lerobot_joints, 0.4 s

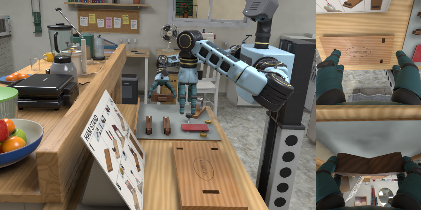R joints 63 67 -68 86 -61 77 9, 486 -275 79, -2 64 -77, -100 -3 1, 112, tips 19 -70 127, 19 75 125, -19 73 127, -19 -69 128. L joints 84 75 -58 107 -83 115 -57, 411 368 245, 0 0 -100, 0 -100 0, 112, tips 19 66 131, 19 -66 131, -19 -66 131, -19 66 131. Torso joints 680. Base. Camera 512 1361 573, 0 -95 -32, -100 -1 3
{"right_j1.pos": 62.7, "right_j2.pos": 67.0, "right_j3.pos": -68.3, "right_j4.pos": 85.7, "right_j5.pos": -60.5, "right_j6.pos": 76.9, "right_j7.pos": 9.3, "right_grip.pos": 100, "right_thumb_x.pos": 19.4, "right_thumb_y.pos": -70.0, "right_thumb_z.pos": 127.5, "right_index_x.pos": 18.6, "right_index_y.pos": 75.0, "right_index_z.pos": 124.6, "right_middle_x.pos": -18.6, "right_middle_y.pos": 73.2, "right_middle_z.pos": 126.6, "right_ring_x.pos": -18.6, "right_ring_y.pos": -68.7, "right_ring_z.pos": 128.5, "left_j1.pos": 84.2, "left_j2.pos": 75.2, "left_j3.pos": -58.4, "left_j4.pos": 107.4, "left_j5.pos": -83.2, "left_j6.pos": 115.2, "left_j7.pos": -56.7, "left_grip.pos": 100, "left_thumb_x.pos": 18.6, "left_thumb_y.pos": 66.1, "left_thumb_z.pos": 131.0, "left_index_x.pos": 18.6, "left_index_y.pos": -66.1, "left_index_z.pos": 131.0, "left_middle_x.pos": -18.6, "left_middle_y.pos": -66.1, "left_middle_z.pos": 131.0, "left_ring_x.pos": -18.6, "left_ring_y.pos": 66.1, "left_ring_z.pos": 131.0, "t1.pos": 679.8, "forward.pos": 0.0, "left.pos": 0.0, "turn_left.pos": 0.0}

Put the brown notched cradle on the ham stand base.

{"right_j1.pos": 63.2, "right_j2.pos": 67.1, "right_j3.pos": -68.0, "right_j4.pos": 85.7, "right_j5.pos": -60.3, "right_j6.pos": 77.7, "right_j7.pos": 9.6, "right_grip.pos": 100, "right_thumb_x.pos": 18.1, "right_thumb_y.pos": -47.6, "right_thumb_z.pos": 134.2, "right_index_x.pos": 19.6, "right_index_y.pos": 40.2, "right_index_z.pos": 133.6, "right_middle_x.pos": -17.6, "right_middle_y.pos": 25.2, "right_middle_z.pos": 134.6, "right_ring_x.pos": -17.6, "right_ring_y.pos": -26.1, "right_ring_z.pos": 134.3, "left_j1.pos": 84.2, "left_j2.pos": 75.3, "left_j3.pos": -58.4, "left_j4.pos": 107.4, "left_j5.pos": -83.2, "left_j6.pos": 115.2, "left_j7.pos": -56.7, "left_grip.pos": 100, "left_thumb_x.pos": 18.6, "left_thumb_y.pos": 66.1, "left_thumb_z.pos": 131.0, "left_index_x.pos": 18.6, "left_index_y.pos": -66.1, "left_index_z.pos": 131.0, "left_middle_x.pos": -18.6, "left_middle_y.pos": -66.1, "left_middle_z.pos": 131.0, "left_ring_x.pos": -18.6, "left_ring_y.pos": 66.1, "left_ring_z.pos": 131.0, "t1.pos": 679.9, "forward.pos": 0.0, "left.pos": 0.0, "turn_left.pos": 0.0}
